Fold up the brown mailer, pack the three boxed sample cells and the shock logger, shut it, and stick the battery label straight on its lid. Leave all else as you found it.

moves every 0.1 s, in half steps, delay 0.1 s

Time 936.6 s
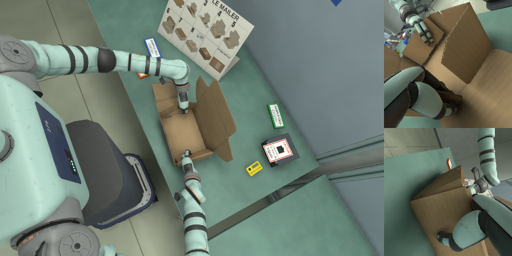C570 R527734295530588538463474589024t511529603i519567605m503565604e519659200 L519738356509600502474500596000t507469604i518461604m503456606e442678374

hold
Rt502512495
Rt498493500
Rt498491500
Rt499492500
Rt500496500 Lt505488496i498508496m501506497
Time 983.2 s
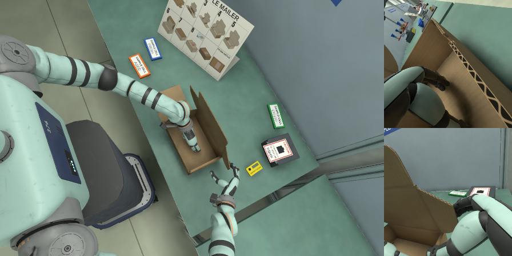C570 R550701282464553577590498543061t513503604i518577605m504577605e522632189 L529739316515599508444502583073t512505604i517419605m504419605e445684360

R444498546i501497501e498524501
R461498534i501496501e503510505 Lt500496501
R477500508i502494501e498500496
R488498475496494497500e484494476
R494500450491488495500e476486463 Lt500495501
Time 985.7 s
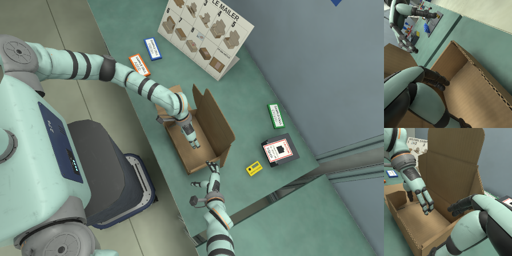C570 R534706278456580541561493579081t512491604i518587605m503588605e524620194 L526722316514599508444501583072t512503605i518418606m504419605e444681367

R493498508497492495500 L481470529495498494500
R493502514493488490500 L467448557491494491500
R492502517492484488500 L461450576490494489500
R492502519493482486500 L462466584489494490500
R491502524493480481500 L470484587489490492500
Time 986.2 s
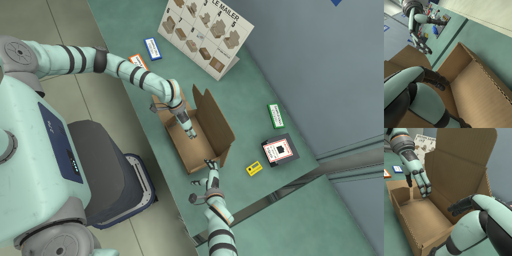C570 R533707280458585533551492585081t512491604i518587605m503588605e526618199 L519712328522598503441511580072t512503605i518418606m504419605e431680380

R491502528493478477500 L478500588494486492500
R491504528492476473500 L485514589496484491500e439508520
R491504528492476473500 L487522590495482489500e443510511
R490504531492476475500 L490526591495482489500e449506509
R489504532492474475500 L491524584496484491500e461504505
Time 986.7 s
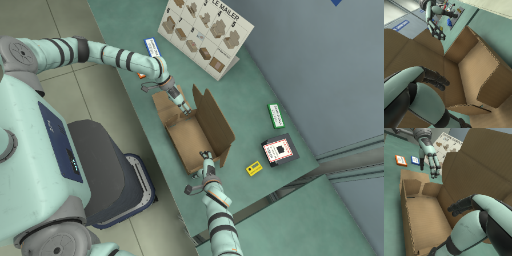C570 R532709287474595519529489595081t512491604i518587605m503588605e529618208 L514715353530595500432521570072t512503605i518418606m504419605e414681386

R490506531493474472500 L492514553497490495500
R492506530494476474500
R491504528492476475500
R492506526492476475500
R495514527495474476500
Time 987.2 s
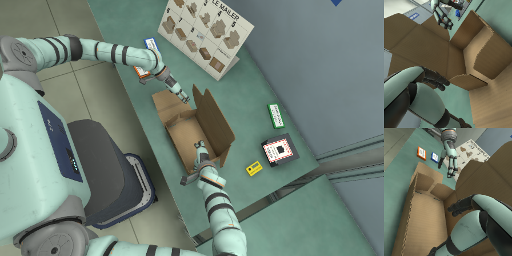C570 R530711296495599509503491600081t512491604i518587605m503588605e531616220 L513718362533594500429525565072t512503605i518418606m504419605e411681386

R497524526496472478500
R500530524497470479500
R504538522498470481500
R507550519499474485500
R510560515499482489500
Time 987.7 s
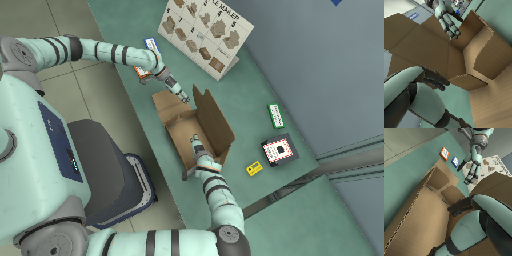C570 R531720303512599507474496597081t512491604i518587605m503588605e532623231 L513718362533594500429525565072t512503605i518418606m504419605e411681386

R509570509499490494500
R509572505
R508556503
R505538502
R503530501
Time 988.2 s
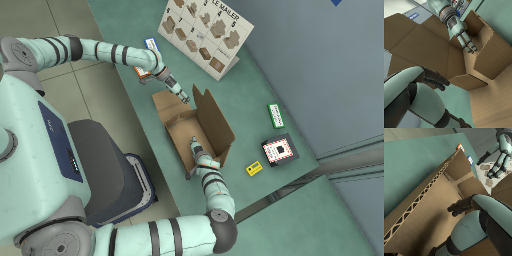C570 R534738306515599508467498595081t512491604i518587605m503588605e530639236 L513718362533594501429525565072t512503605i518418606m504419605e411681386

R503524501
R503522496 L500498500
Rt501503501
R505522496
R505522496500500500500t502504501i501501500m501501501
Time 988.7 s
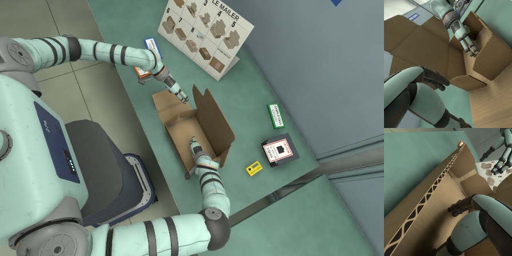C570 R534740306516598508468497595081t511489603i517587605m503587605e530640237 L512717362534594501429525565072t512503605i518418606m504419605e411681386

hold
Rt502505502i501501500
Rt503506502
hold
Rt503507502 L506500499
Ri501501500m501501502 L508500498
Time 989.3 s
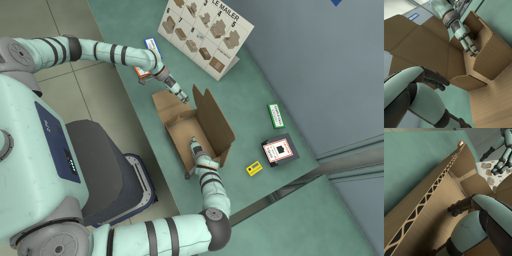C570 R534740306516598508468498595081t512489603i518587605m503587605e530640237 L513718362534594501429525565072t512503605i518418606m504419605e411681386

Rt503508503
hold
Rm500501501
Rt502506502i500498501m500499501
Rt501508502i500496501m500497500 L504512498
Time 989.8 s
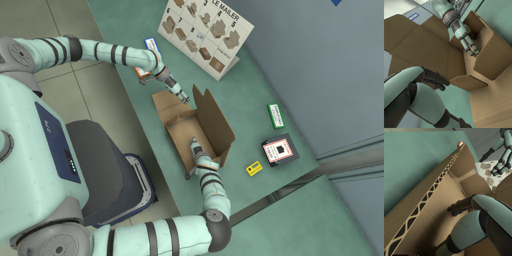C570 R534739306516598509468497595081t512490603i518587605m504588605e530640236 L513718362534594501429525565072t512503605i518418606m504419605e412681386

Rt501506502i500497501m500498500 L505534491
Rt501505502i500498501 L506552484
L506558484
Rt501507502 L507544472503504501500
R505522496i500498501 L510520451504514503500
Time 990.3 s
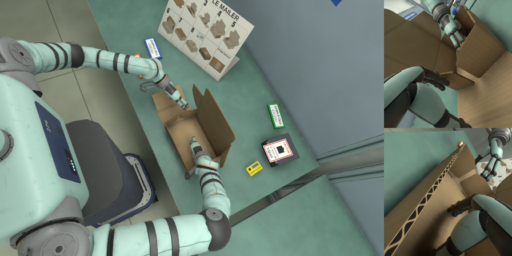C570 R534740306516598508468497595081t511488603i517586605m503587605e530640237 L514730357534594500430525567072t512503605i518418606m504419605e413686380

L522504439506520504500
L541498441505520502500
L556498454504516503500m500499500
L565498469501512502500
L556498482501508502500
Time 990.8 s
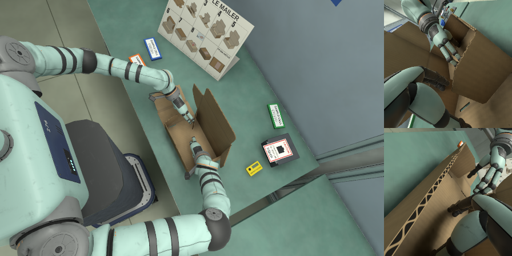C570 R534740306516598508468497595081t511489603i517587605m503587605e530640237 L523730345532595499440521577072t512503605i518418606m504419606e425686377

L532498494
L496498506500498500500
L455498517499492498500m499498500
L433498536497486499500m499499499e415518527
L433498560496484497500m499499499
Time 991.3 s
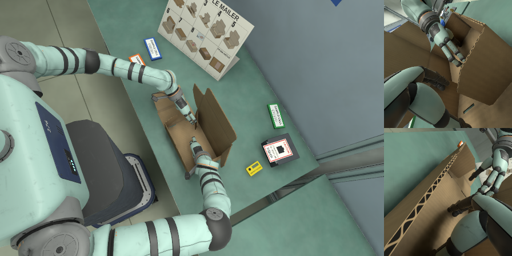C570 R534740306516598508468497595081t511489603i517587605m503587605e530640237 L520730347532595499438521575072t512503605i518418606m503418605e422686378

L440498564495488503500
L445500542493498514500m500500501
L446504512491510524500m501501501
L445506491491516528500
L467506476492516526500
